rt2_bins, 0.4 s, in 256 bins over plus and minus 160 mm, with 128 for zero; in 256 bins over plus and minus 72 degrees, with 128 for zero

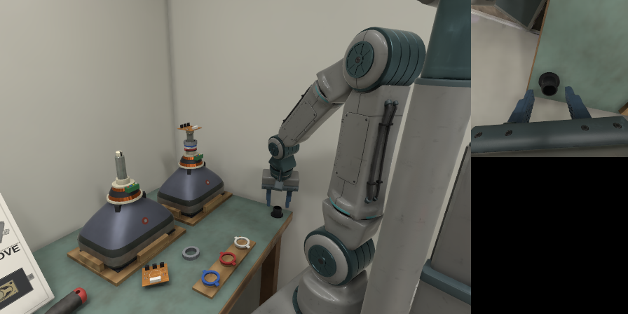R 340 -146 812, 17 -20 -97, 76 65 0, 50. Camera -140 489 1247, 69 -64 -33, -67 -74 2

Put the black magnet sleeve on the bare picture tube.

0 132 125 109 128 128 128 140
